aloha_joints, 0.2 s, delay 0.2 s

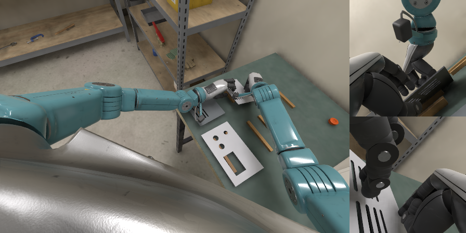R joints 39 3 -34 57 -7 -36 35, 647 -100 866, 31 3 -95, 95 10 31, 0, tips 21 44 81, 17 48 125, 6 44 75. L joints 46 17 -82 61 72 25 -19, 569 -27 898, 57 -51 -64, -48 42 -77, 21, tips 16 -29 123, 21 -66 124, 4 -66 125. Torso joints 399. Base. Head 23 62. Camera 100 25 1437, 44 19 -88, 39 -92 0
[0.804, 0.292, -1.429, 1.068, 1.263, 0.436, -0.331, 0.22, 0.016, -0.029, 0.123, 0.021, -0.066, 0.124, 0.004, -0.066, 0.125, 0.680, 0.059, -0.593, 0.989, -0.116, -0.628, 0.607, 0.00, 0.021, 0.044, 0.081, 0.017, 0.048, 0.125, 0.006, 0.044, 0.075, 0.399, 0.000, 0.000, 0.000, 0.401, 1.076]

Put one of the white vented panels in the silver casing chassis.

[0.803, 0.292, -1.428, 1.069, 1.264, 0.436, -0.332, 0.15, 0.015, -0.033, 0.124, 0.021, -0.062, 0.125, 0.004, -0.060, 0.125, 0.681, 0.059, -0.593, 0.987, -0.117, -0.626, 0.608, 0.00, 0.021, 0.044, 0.081, 0.017, 0.048, 0.125, 0.006, 0.044, 0.074, 0.399, 0.000, 0.000, 0.000, 0.401, 1.075]
